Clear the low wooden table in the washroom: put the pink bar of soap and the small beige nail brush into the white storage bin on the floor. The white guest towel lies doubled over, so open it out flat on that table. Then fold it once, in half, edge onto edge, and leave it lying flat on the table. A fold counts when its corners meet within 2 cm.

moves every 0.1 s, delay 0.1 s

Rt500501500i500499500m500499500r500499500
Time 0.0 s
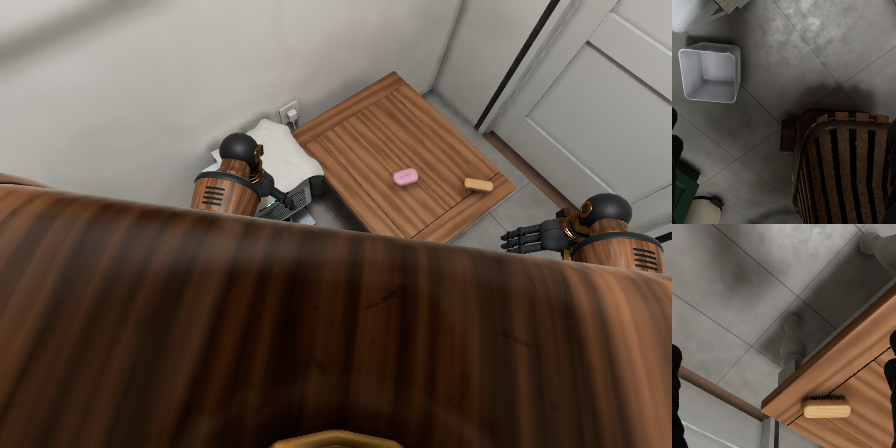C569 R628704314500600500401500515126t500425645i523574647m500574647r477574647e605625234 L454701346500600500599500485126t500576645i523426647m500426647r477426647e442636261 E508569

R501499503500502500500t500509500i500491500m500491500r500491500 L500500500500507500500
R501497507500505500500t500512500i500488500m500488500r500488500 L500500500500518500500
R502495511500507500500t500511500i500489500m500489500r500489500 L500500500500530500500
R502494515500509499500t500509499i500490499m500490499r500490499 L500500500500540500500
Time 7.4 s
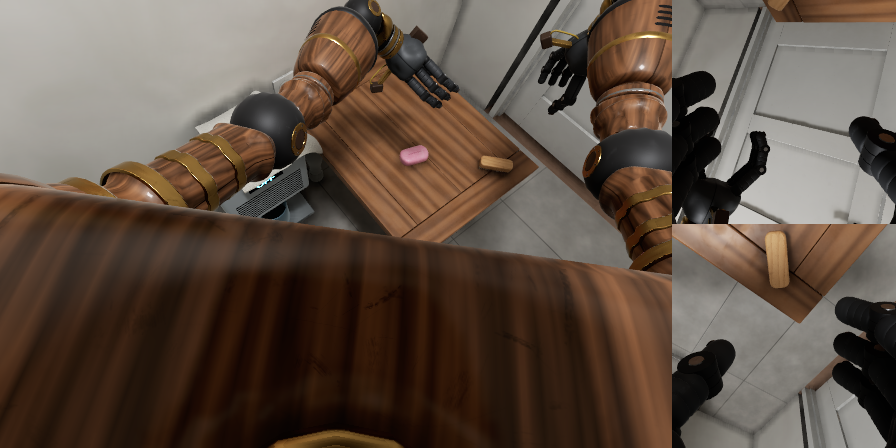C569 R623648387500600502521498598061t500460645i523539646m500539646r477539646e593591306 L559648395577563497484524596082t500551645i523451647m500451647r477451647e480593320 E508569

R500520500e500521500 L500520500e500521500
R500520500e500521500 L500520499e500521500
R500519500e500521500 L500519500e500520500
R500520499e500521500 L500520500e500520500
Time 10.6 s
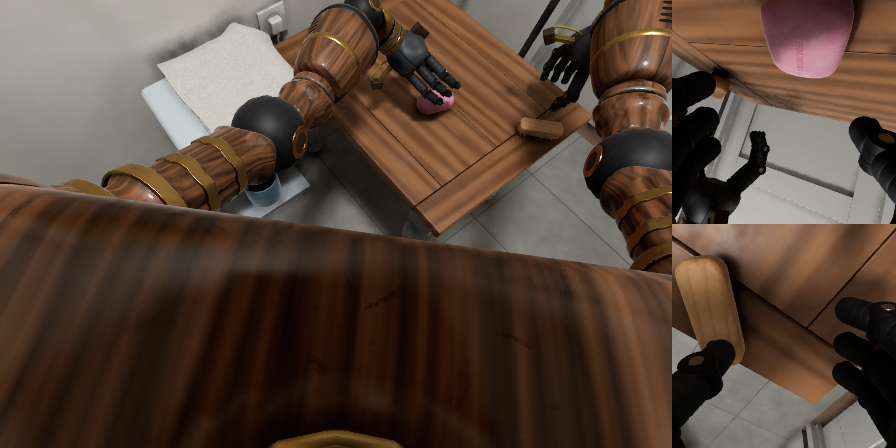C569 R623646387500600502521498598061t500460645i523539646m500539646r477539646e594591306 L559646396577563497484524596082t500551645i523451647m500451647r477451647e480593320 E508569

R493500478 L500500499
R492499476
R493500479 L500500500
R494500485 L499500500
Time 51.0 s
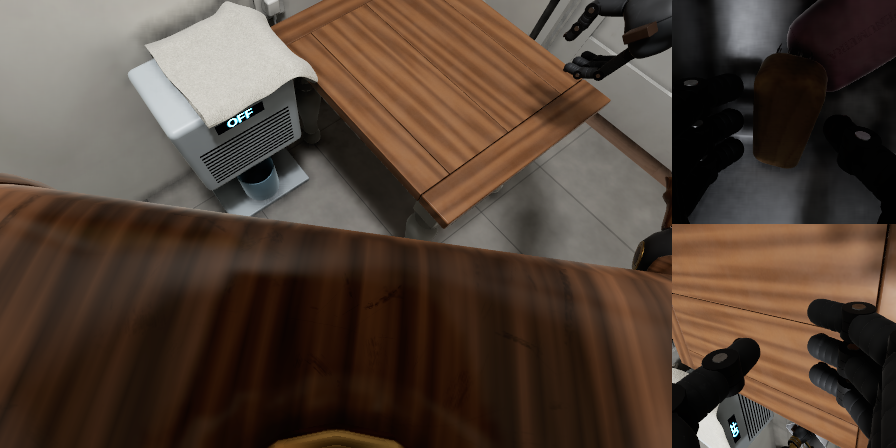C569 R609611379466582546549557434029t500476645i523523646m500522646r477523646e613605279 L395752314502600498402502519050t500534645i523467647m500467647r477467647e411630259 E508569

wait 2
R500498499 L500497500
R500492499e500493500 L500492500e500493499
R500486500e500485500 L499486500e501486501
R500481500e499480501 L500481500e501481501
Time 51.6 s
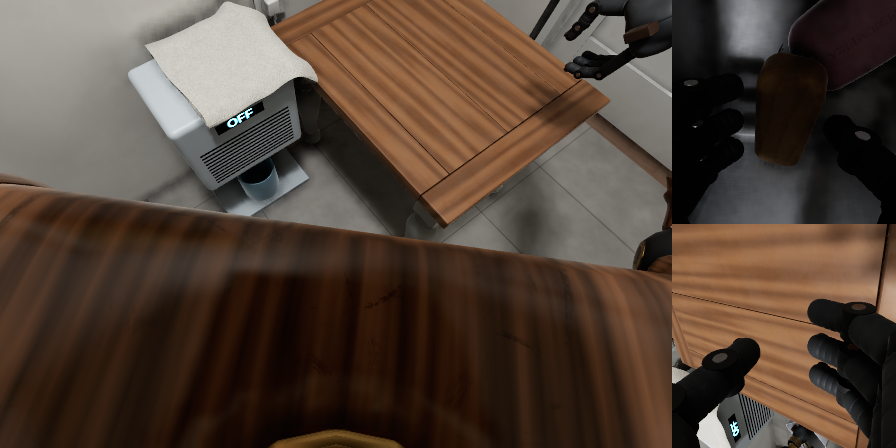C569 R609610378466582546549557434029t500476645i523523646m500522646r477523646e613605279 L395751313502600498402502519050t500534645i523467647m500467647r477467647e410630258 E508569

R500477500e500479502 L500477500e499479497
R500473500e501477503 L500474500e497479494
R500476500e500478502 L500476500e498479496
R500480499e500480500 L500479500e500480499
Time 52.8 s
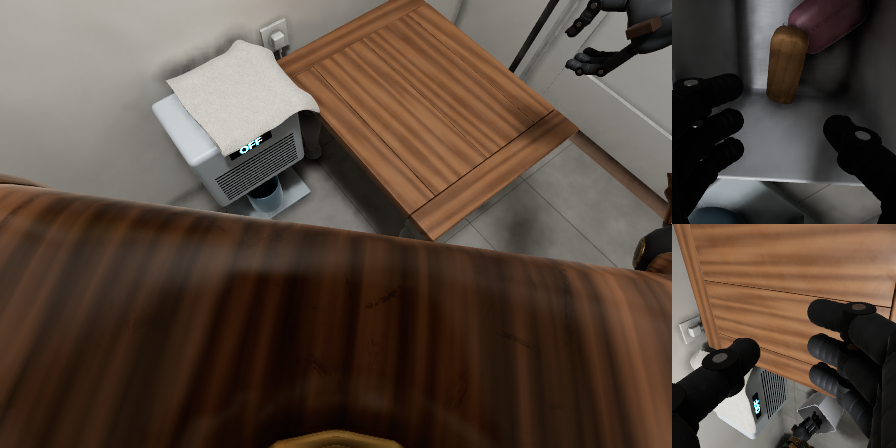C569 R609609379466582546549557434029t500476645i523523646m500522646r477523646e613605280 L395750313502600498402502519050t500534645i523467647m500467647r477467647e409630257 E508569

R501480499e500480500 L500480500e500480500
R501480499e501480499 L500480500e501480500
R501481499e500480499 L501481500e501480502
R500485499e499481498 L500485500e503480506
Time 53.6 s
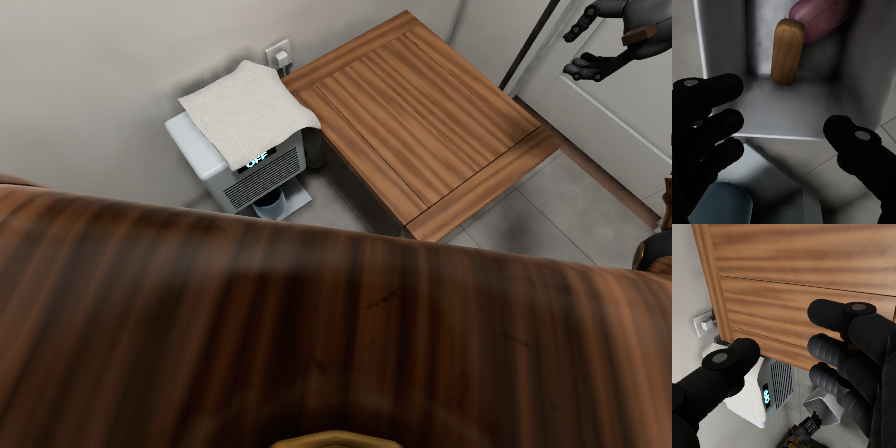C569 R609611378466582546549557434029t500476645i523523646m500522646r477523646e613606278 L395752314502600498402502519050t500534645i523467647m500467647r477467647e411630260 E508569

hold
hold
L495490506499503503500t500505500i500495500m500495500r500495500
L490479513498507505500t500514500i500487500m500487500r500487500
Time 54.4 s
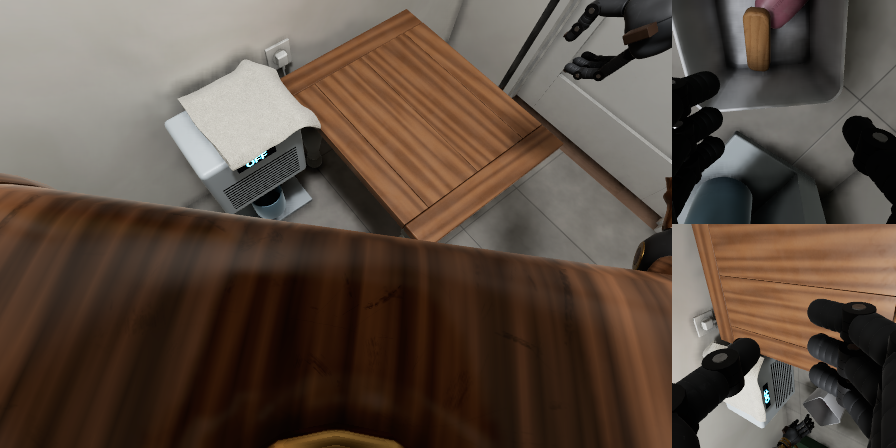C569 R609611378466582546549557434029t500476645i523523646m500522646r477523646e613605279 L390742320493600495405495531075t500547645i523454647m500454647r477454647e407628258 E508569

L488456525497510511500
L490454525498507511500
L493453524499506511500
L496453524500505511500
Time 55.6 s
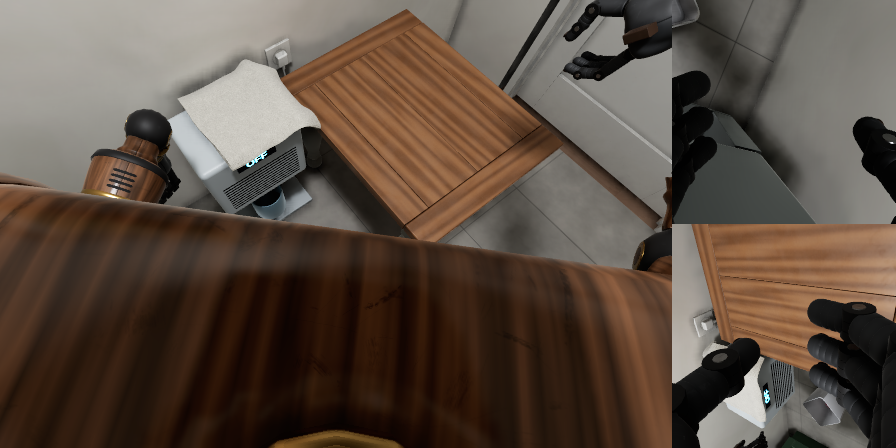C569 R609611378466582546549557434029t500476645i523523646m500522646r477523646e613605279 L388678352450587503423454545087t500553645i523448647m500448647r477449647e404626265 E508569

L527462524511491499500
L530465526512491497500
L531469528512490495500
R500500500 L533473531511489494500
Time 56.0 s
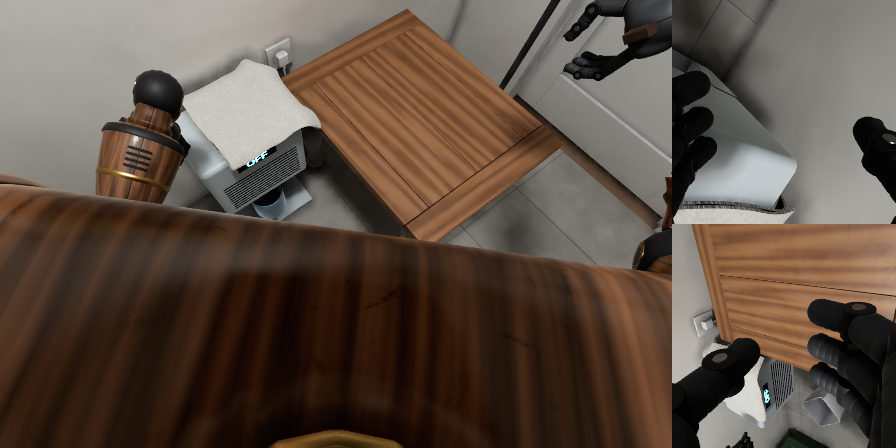C569 R609611378466582546549557434029t500476645i523523646m500522646r477523646e613606279 L400661363450586512419448527087t500553645i523448647m500448647r477449647e413629273 E508569

R501500501 L535478535510490493500
L535481536509491493500
L535483536508491493500
L535484536507491493500
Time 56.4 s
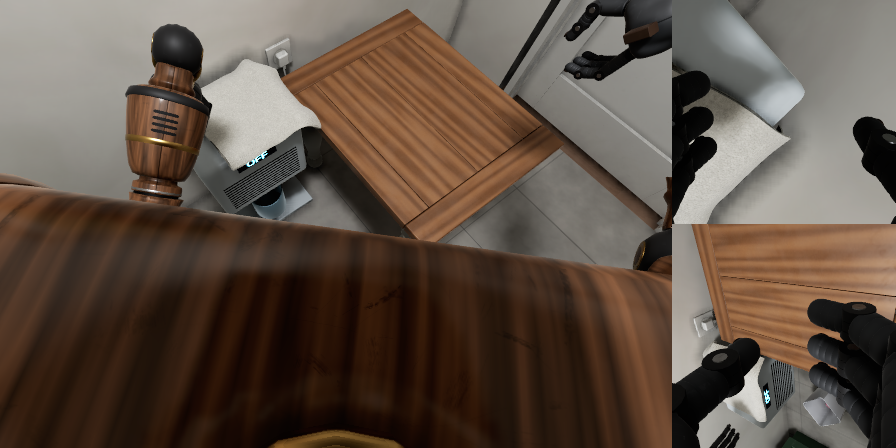C569 R609611378466582547548557434029t500476645i523523646m500522646r477523646e613605278 L413652376455588517412454508088t500553645i523448647m500448647r477449647e427628287 E508569

L535485537506492493500
R499500500 L534485536505492493500
L535485535504493494500
L536485535504494496500
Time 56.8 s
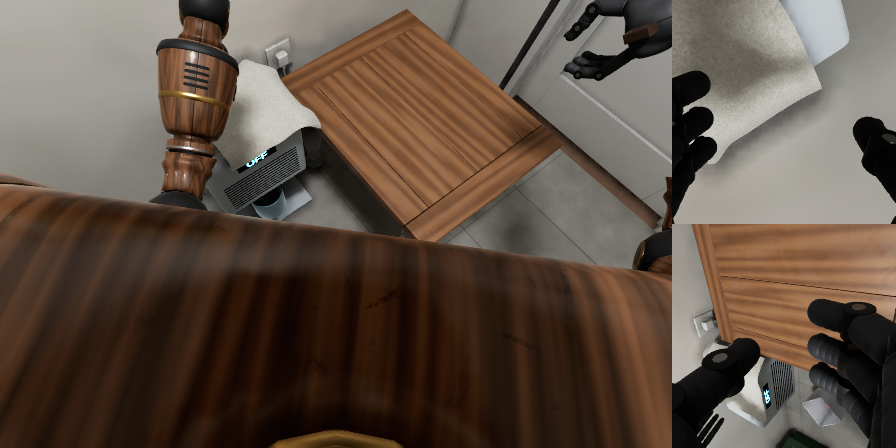C569 R609611378466582547548557434029t500476645i523523646m500522646r477523646e613605279 L428645392462590520407463492088t500553645i523448647m500448647r477449647e441621302 E508569

L537483534503495497500
L538481532501495498500
L539479531501495500500
L538477529501496501500
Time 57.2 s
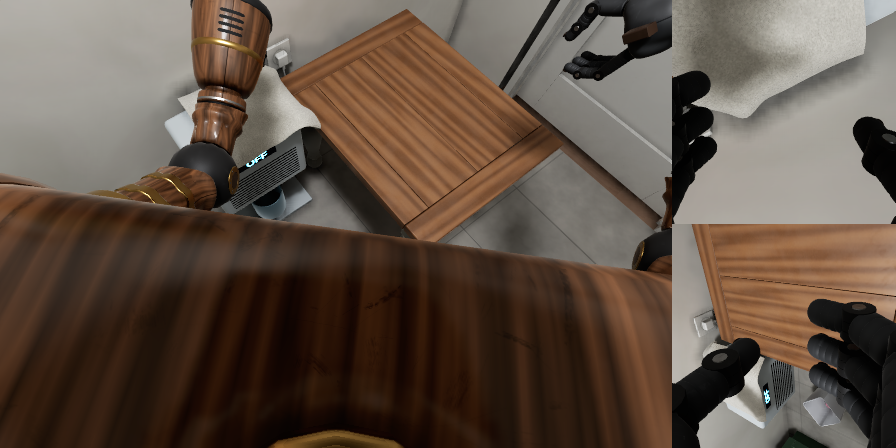C569 R609611378466582547549557434029t500476645i523523646m500522646r477523646e613606279 L447637409465592520407469480088t500553645i523448647m500448647r477449647e454609316 E508569

L536476524500497503500
L533475520500498505500
L526479515500498505500
L518484511499499504500
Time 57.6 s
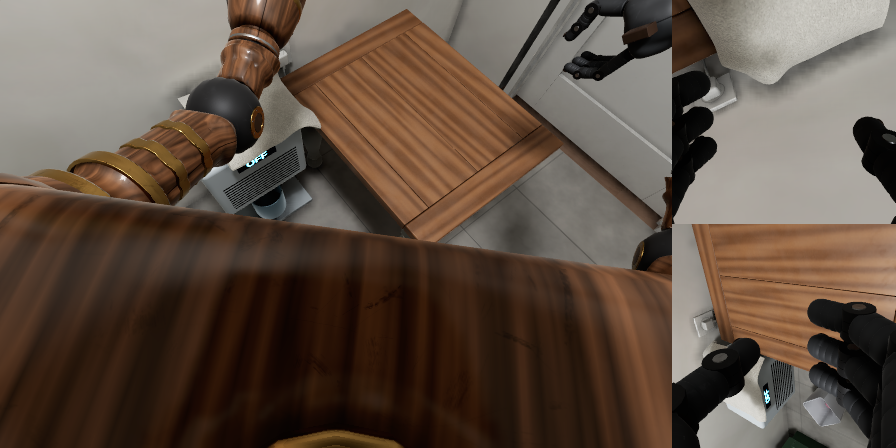C569 R609611378466582547549557434029t500476645i523523646m500522646r477523646e613606279 L462627420460590518410464475088t500553645i523448647m500448647r477449647e466590328 E508569

L509491505
hold
L500500500501500500500
hold
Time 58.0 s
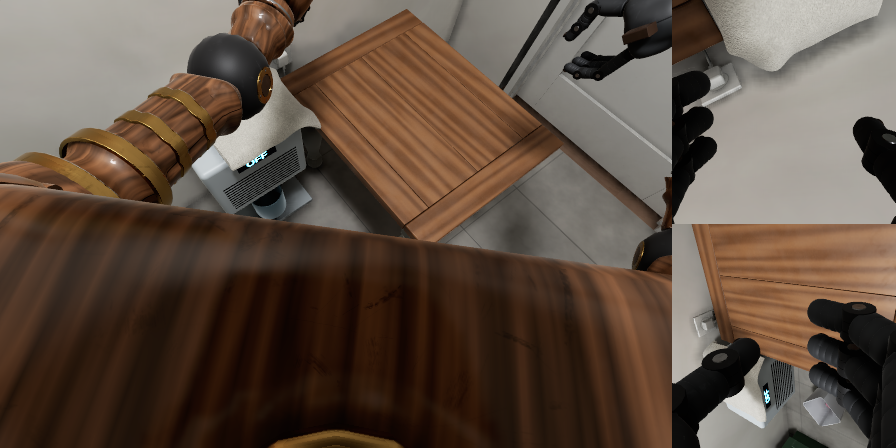C569 R609611378466582546549557434029t500476645i523523646m500522646r477523646e613606279 L467623423456588516412461475088t500553645i523448647m500448647r477449647e469581331 E508569

hold
hold
R500502500 L500503500
R500507500e500507501 L500508500e500507500
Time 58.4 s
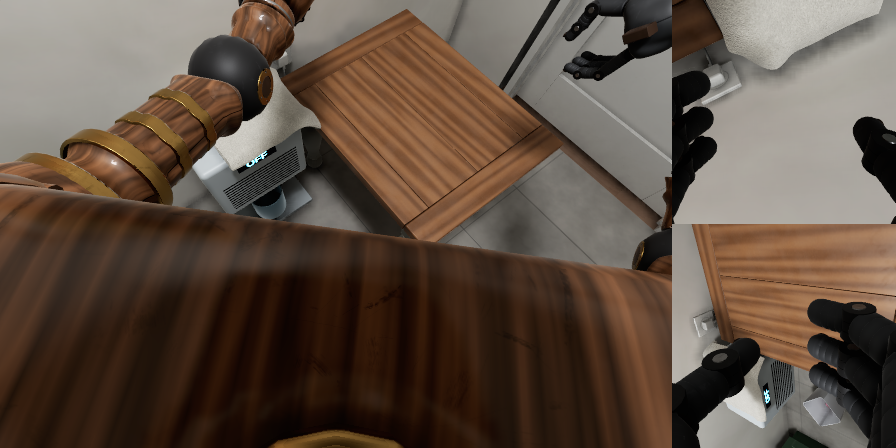C569 R609611379466582547549557434029t500476645i523523646m500522646r477523646e613605279 L467623423456588517412461474088t500553645i523448647m500448647r477449647e470581331 E508569

R500513500e500514501 L500513499e500514500
R500518500e500518500 L500517500e500519500
R500522500e500520499 L500521500e500519500
R500523499e499521499 L500523499e500520500
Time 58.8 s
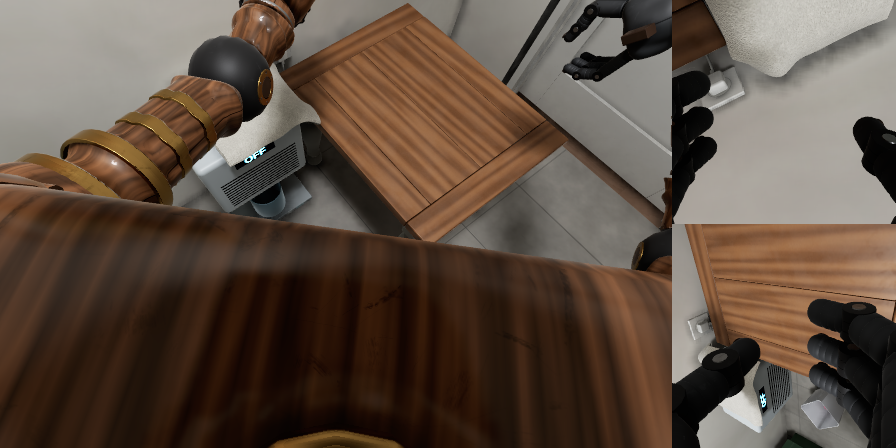C569 R609611379466582546549557434029t500476645i523523646m500522646r477523646e613606278 L467624423456588517412461474088t500553645i523448647m500448647r477449647e470581331 E508569

R500521499e500520500 L500521500e500519500
R500519499e500520500 L500519499e500519500
R500518499e500519500 L500518499e500519500
R499518500e499519501 L499518500e499519500
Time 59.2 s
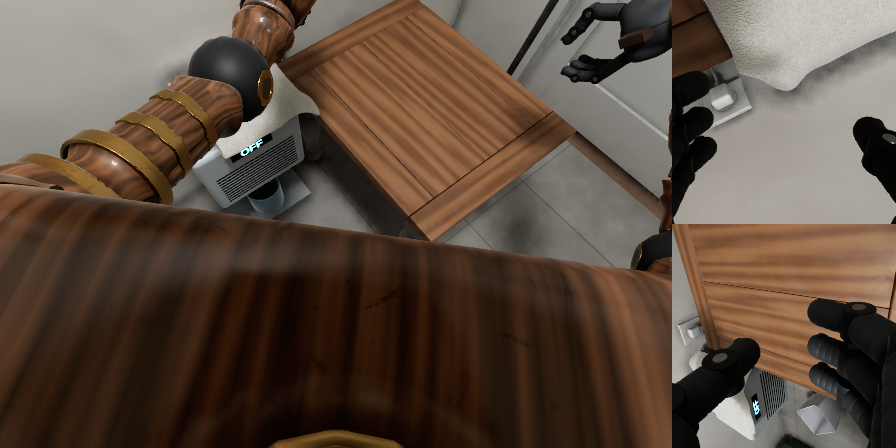C569 R609613379466582547549558434029t500476645i523523646m500522646r477523646e612605278 L467625423456588517412461474088t500553645i523448647m500448647r477449647e470580331 E508569

R499519501e499520502 L498519500e499519501
R499518501e499520502 L499518500e499519501
R500519500e500520501 L500519500e500520500
R500520499e500520500 L500520500e500520500
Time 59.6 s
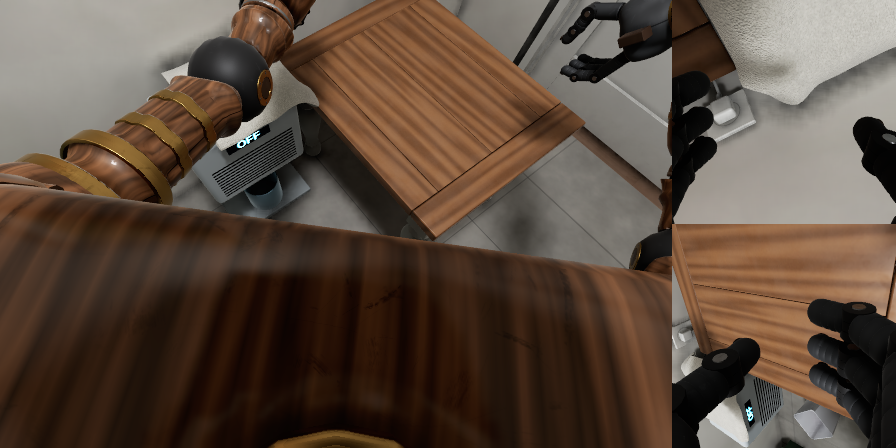C569 R609613379466582546549557434029t500476645i523523646m500522646r477523646e612606278 L467625423456588517412461474088t500553645i523448647m500448647r477449647e469581331 E508569

R500519499e500520500 L500519499e500520500
R501519499e501519499 L501519499e500519500
R501518499e501519500 L501518500e501518500
R500518499e501519501 L501518500e500519501
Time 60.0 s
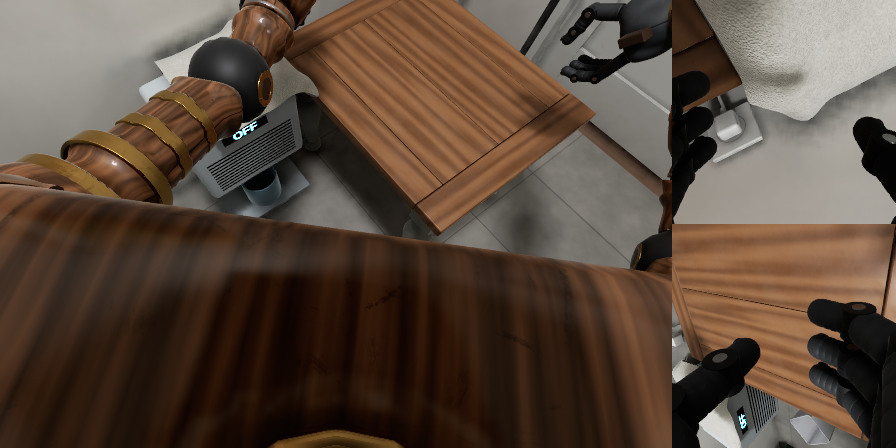C569 R609613379466582546549557434029t500476645i523523646m500522646r477523646e612605278 L467625423456588517412461474088t500553645i523448647m500448647r477449647e470581331 E508569

R500518500e500520501 L500519500e500520500
R500520500e500520500 L500520500e500520500
R500519500e500520500 L500519500e500519500
R500519499e500520500 L500518500e500519500
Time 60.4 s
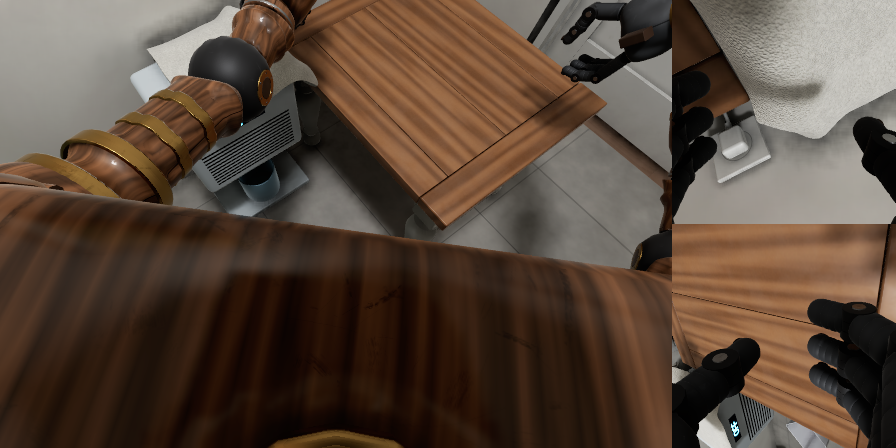C569 R609613379466582546549557434029t500476645i523523646m500522646r477523646e613605278 L467625423456588517412461474088t500553645i523448647m500448647r477449647e470580331 E508569

R500517499e500519501 L500517499e500520500
R500513500e501517503 L500513499e500519500
R500507500e500511503 L500508500e500512501
hold
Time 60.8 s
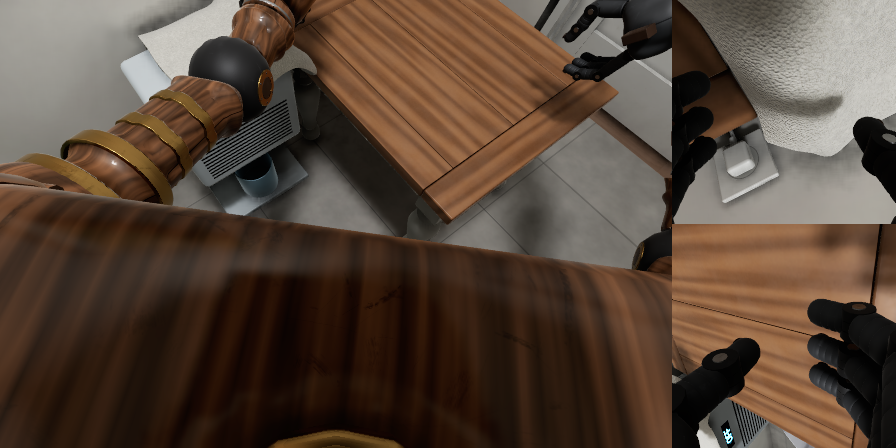C569 R609611378466582546549557434029t500476645i523523646m500522646r477523646e613605278 L467623423456588517412461474088t500553645i523448647m500448647r477449647e470581331 E508569

hold
R500500500 L500500499
L501501500
hold
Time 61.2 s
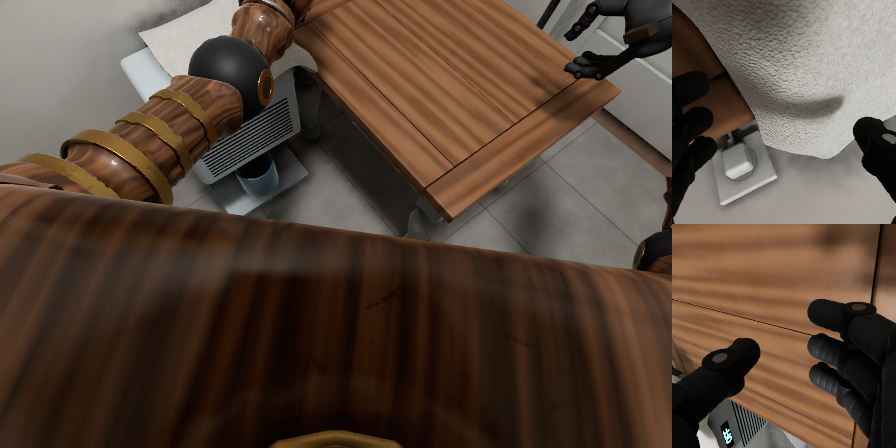C569 R609611378466582547549557434029t500476645i523523646m500522646r477523646e613605279 L467623423456588517412461474088t500553645i523448647m500448647r477449647e470581331 E508569

E499496
L500500500 E494477
R500500500 E488448
L499500499 E482424
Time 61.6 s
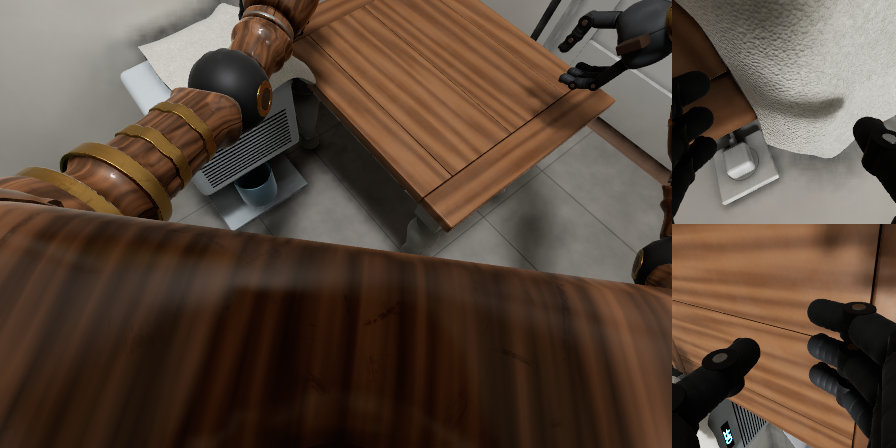C566 R607611379466582546549557435029t500476645i523523646m500522646r477523646e612606279 L465624422456588516412461473088t500553645i523448647m500448647r477449647e469582330 E508566

E480418
L499500500 E484435
hold
hold
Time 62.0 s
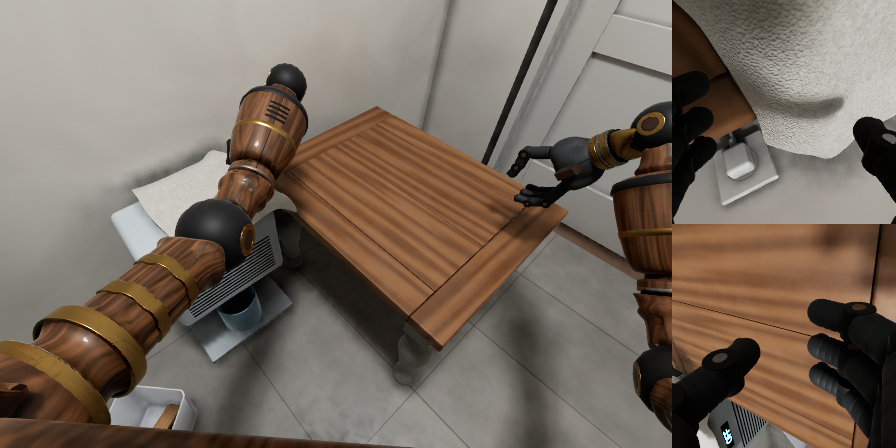C548 R596616382462582543554557439029t500476645i523523646m500522646r477523646e609611283 L451629413455588513414461466088t500553645i523448647m500448647r477449647e461587322 E503548

hold
hold
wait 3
R500502500 L500502500
R500509500e500509500 L500508500e500508500
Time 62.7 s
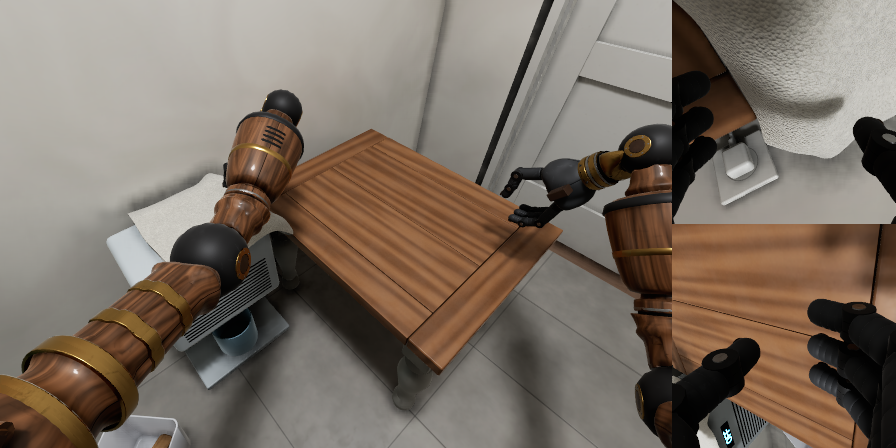C546 R595617382462582543555557439029t500476645i523523646m500522646r477523646e608611283 L449629412454588512415461466088t500553645i523448647m500448647r477449647e461587321 E503546

R500517499e500517500 L500516500e500517500
R500522499e500521500 L500522500e500521500
R500520500e500520500 L500520500e500520500
R500515500e500518502 L500515499e500519500
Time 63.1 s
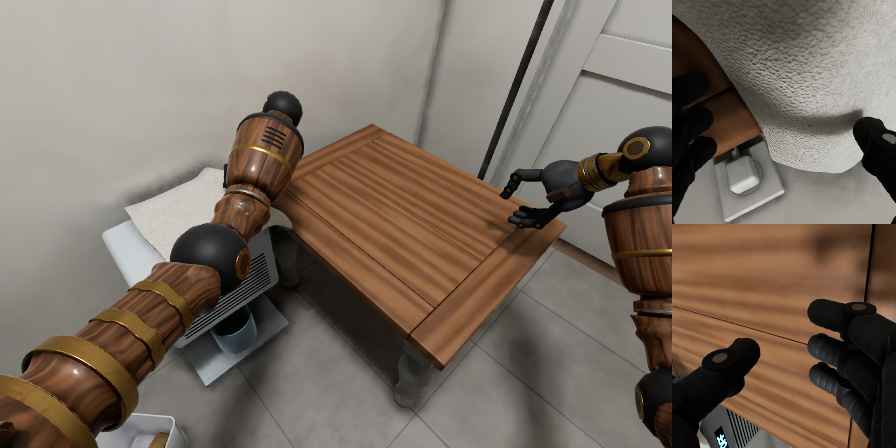C546 R595617382462582543555557439029t500476645i523523646m500522646r477523646e608613283 L449630412455588512415461466088t500553645i523448647m500448647r477449647e461588321 E503546

R500508500e500510502 L500508500e500511500
hold
hold
hold
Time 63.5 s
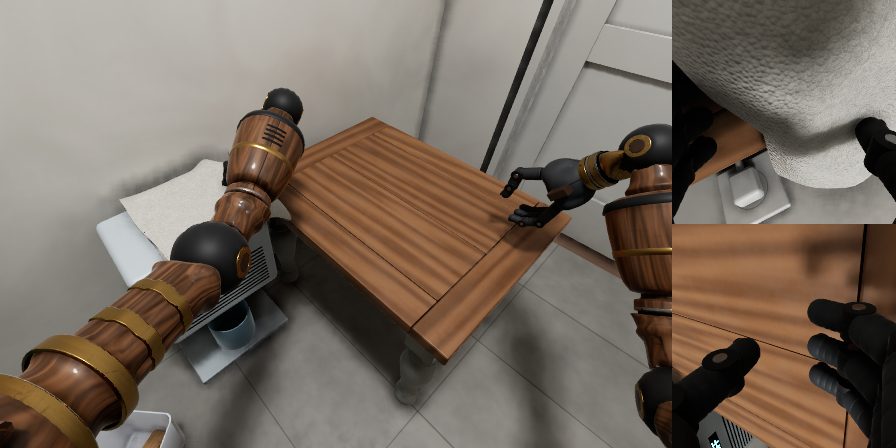C546 R594617382462582543555557439029t500476645i523523646m500522646r477523646e608611283 L449628413454588513415460466089t500555645i523448647m500448647r477449647e461587322 E503546

Lt500498501
hold
hold
L499502499t500496501
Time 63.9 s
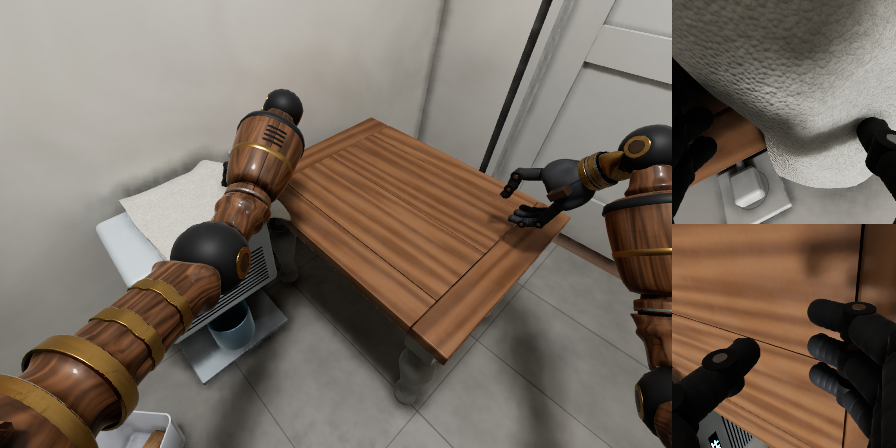C546 R595617382462582543555557439029t500476645i523523646m500522646r477523646e608612283 L449629413454588513415460466090t500556645i523448647m500448647r477449647e461587322 E503546

hold
R499499500 Lt500496500
Lt500496500
hold
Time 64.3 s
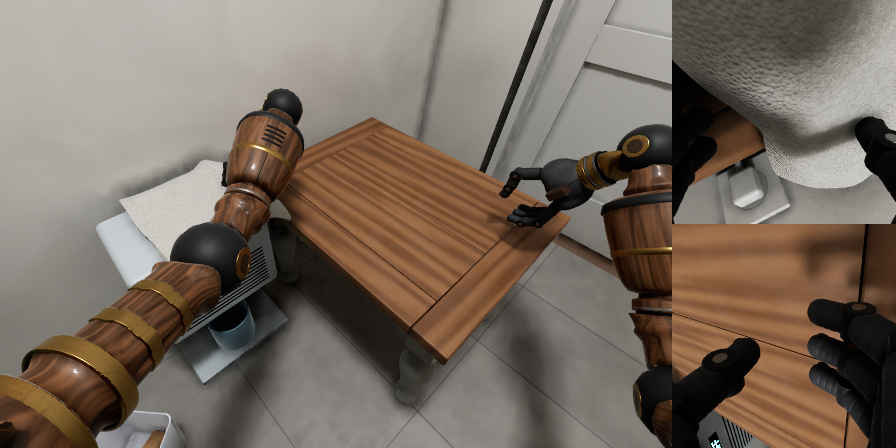C546 R594617383462582543555558439029t500476645i523523646m500522646r477523646e608612284 L449628413454588513415460466089t500555645i523448647m500448647r477449647e461587321 E503546

L500503500
R501500499 Lt500496500
L498503498
L494503494i500501500m500501500r500501500
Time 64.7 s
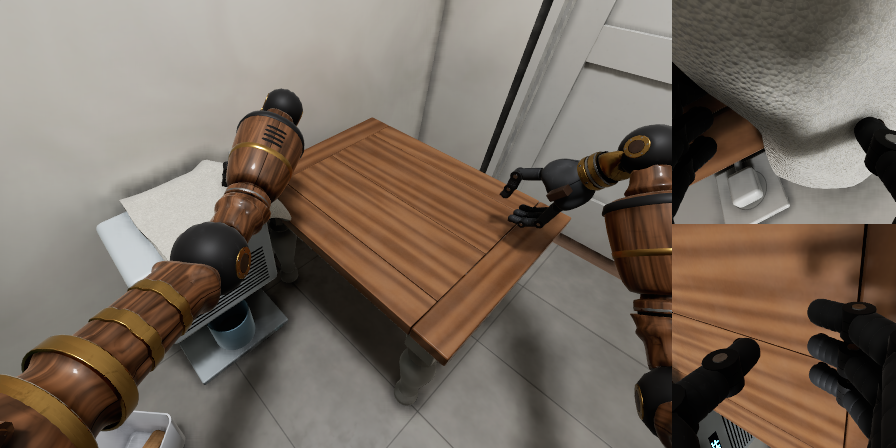C546 R594617382462582543555558439029t500476645i523523646m500522646r477523646e608612283 L449628413454588512415460466088t500554645i523448647m500448647r477449647e461587322 E503546

L491503491
L489503490t500493501i500504500m500504500r500504500
L490503492t500497501i500502500m500502500r500502500
L493503495t500484500i500509500m500509500r500509500
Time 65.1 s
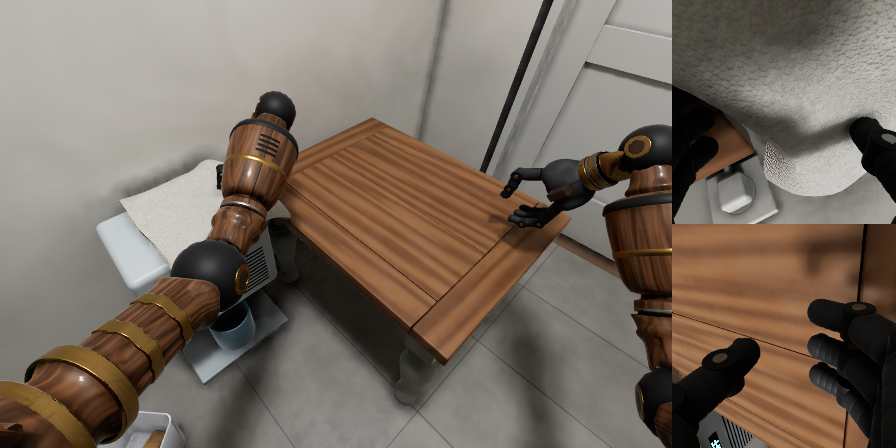C546 R594617382462582543555558439029t500476645i523523646m500522646r477523646e608612283 L446628409454588513415460466082t500550645i523450647m500450647r477450647e460593319 E503546

L496503497t500471496i500515499m500515499r500515499
L496503498t500466493i500519499m500519499r500518499
L498503498t500467492i500517498m500517498r500517498
L498505498t500472492i500517498m500516498r500516498
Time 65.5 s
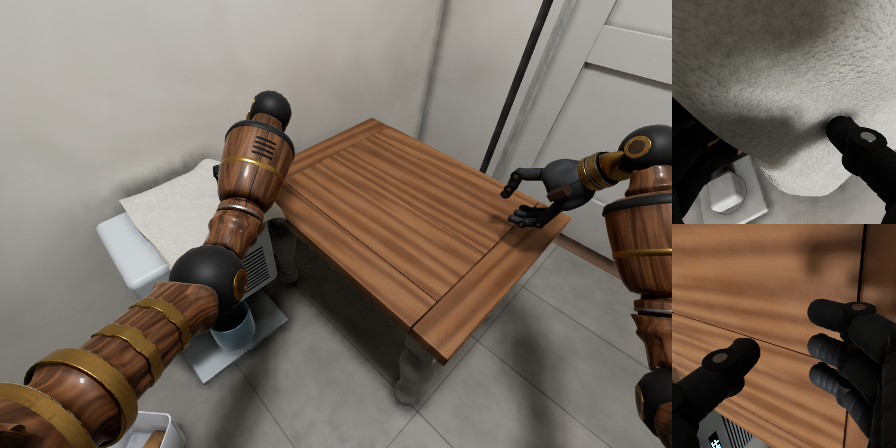C546 R594617382462582543555558439029t500476645i523523646m500522646r477523646e608612283 L444627409453588513415460466055t500536644i523463646m500463646r477463646e459595318 E503546

L498506498t500483496i500510499m500509499r500509499
R500500500 L497506498t500500501i500502500m500499500r500498500
Lt500516504i500495500m500491501r500488501
Lt500520504i500493500m500489501r500487501
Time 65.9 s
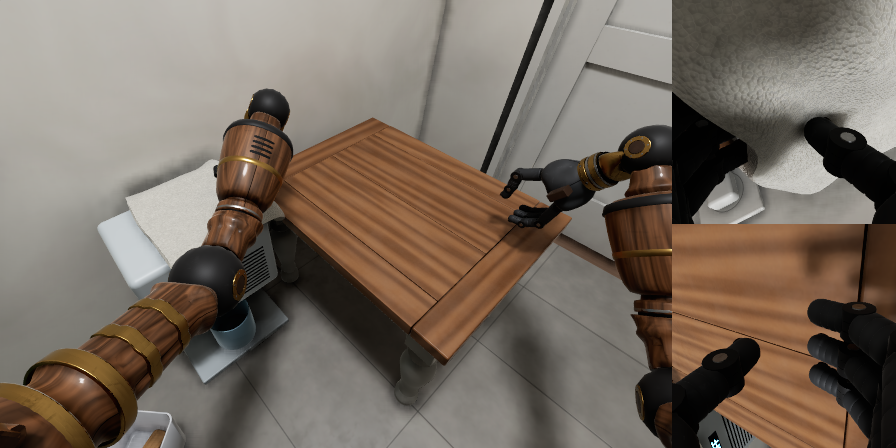C546 R594617382462582543555558439029t500476645i523523646m500522646r477523646e608612283 L443626409454588513415461465035t500522641i523466646m500470646r477472645e458595318 E503546

Lt500522504i500493500m500490501r500489501
Lt500519503m500495501
Lt500515501i500499500m500498500r500498500
hold
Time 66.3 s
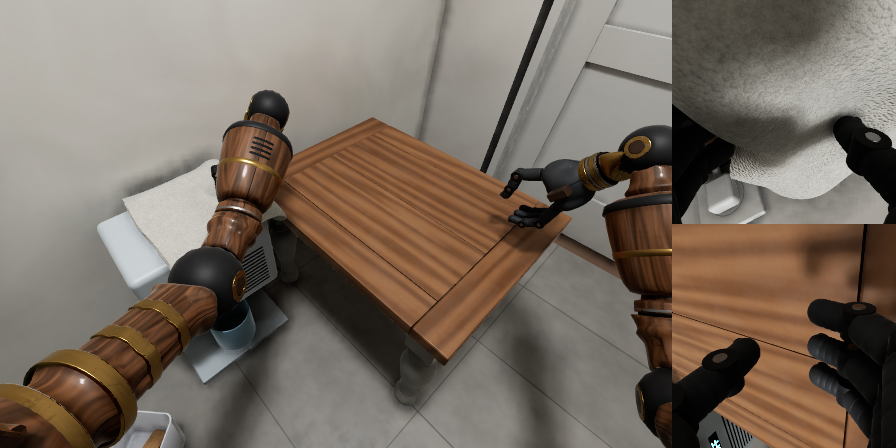C546 R594617382462582543555558439029t500476645i523523646m500522646r477523646e608612283 L443627408454588513415460466065t500542645i523459646m500460647r477460646e458595318 E503546

hold
Lt500496500i500503500m500502500r500503500
Lt500484499i500507500m500507500r500507500
Lt500473496i500512499m500512499r500512499
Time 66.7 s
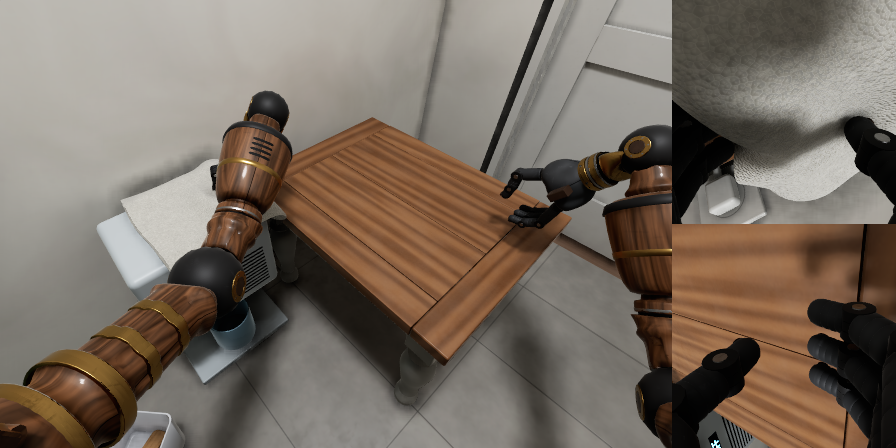C546 R594617382462582543555557439029t500476645i523523646m500522646r477523646e608612283 L443627408454588513415461466070t500548645i523460646m500460647r477460646e458595318 E503546

Lt500472495i500512498m500512498r500512498
R500500501 Lt500479497i500510499m500509499r500509499
Lt500489499
Lt500495500
